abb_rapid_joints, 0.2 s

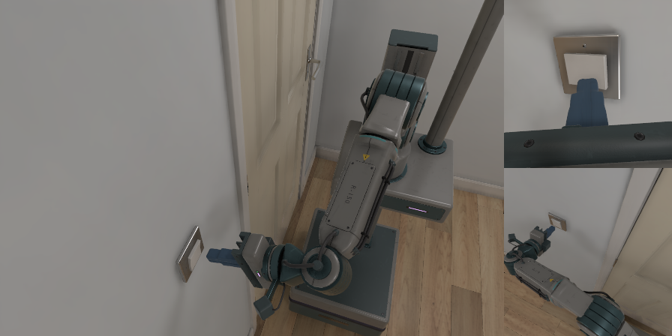R joints 7 38 -2 78 -73 74 22, 647 -291 1212, -1 -94 -35, -1 -35 94, 0. Torso joints 580. Camera 951 -81 1859, -62 -25 -74, -34 94 -3
MoveAbsJ [6.8,37.7,-1.7,77.9,-73.2,74.4,22.5], vmax, fine, tool0;
g_MoveTo 0.0;
Set_torso [580.0];

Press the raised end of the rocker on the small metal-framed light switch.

MoveAbsJ [6.8,37.6,-1.7,78.0,-73.3,74.3,22.5], vmax, fine, tool0;
